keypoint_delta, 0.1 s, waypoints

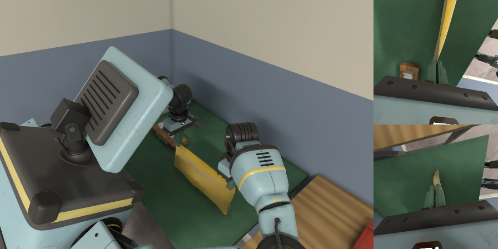R 159 589 481, 0 100 1, -76 1 -64, 3. L -18 586 683, 0 100 0, -76 0 -64, 3. Base. Camera 749, 1 59 81, 100 -2 0

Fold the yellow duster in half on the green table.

R553566545503501501496500495 L554563543498501498505501504 B500500500
